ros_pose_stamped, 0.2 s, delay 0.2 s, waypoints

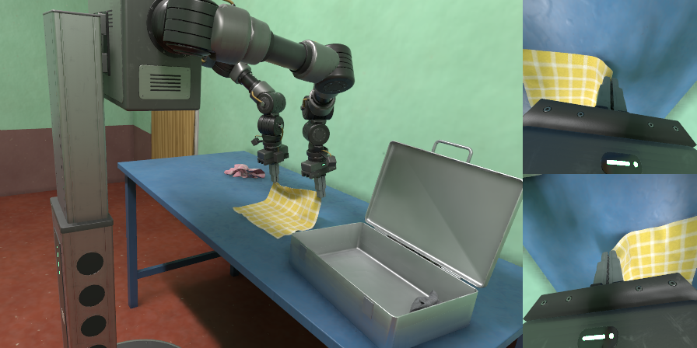R 597 -127 114, 19 -8 -98, -98 -4 -19, 2. L 578 111 97, 19 0 -98, 98 4 19, 2. Base. Camera -268 -1038 541, 54 79 -29, 84 -54 8
right_pose: {position: {x: 0.5969, y: -0.1274, z: 0.1141}, orientation: {x: -0.714, y: 0.692, z: -0.097, w: 0.038}}
right_gripper: {position: 0.0016}
left_pose: {position: {x: 0.5776, y: 0.1108, z: 0.0966}, orientation: {x: 0.691, y: 0.716, z: 0.068, w: 0.068}}
left_gripper: {position: 0.0021}
base: {forward: 0.0000, left: 0.0000, turn_left: 0.000}

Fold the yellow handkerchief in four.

right_pose: {position: {x: 0.5700, y: -0.1311, z: 0.1167}, orientation: {x: -0.715, y: 0.692, z: -0.090, w: 0.033}}
right_gripper: {position: 0.0000}
left_pose: {position: {x: 0.5550, y: 0.1094, z: 0.0992}, orientation: {x: 0.692, y: 0.717, z: 0.062, w: 0.061}}
left_gripper: {position: 0.0051}
